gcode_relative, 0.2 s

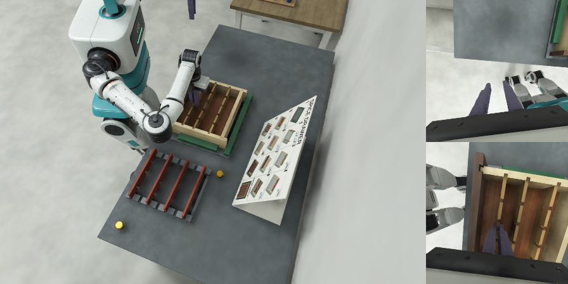R 371 -153 67, 0 0 -100, 95 -31 0, 7. L 331 301 196, 0 0 -100, -9 -100 0, 34. Base. Camera 483 -911 1021, -2 50 -86, 100 4 0

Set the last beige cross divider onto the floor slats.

T1 G91 G1 X0.0 Y0.0 Z0.0 A0.0 B0.0 C0.0 S19.9
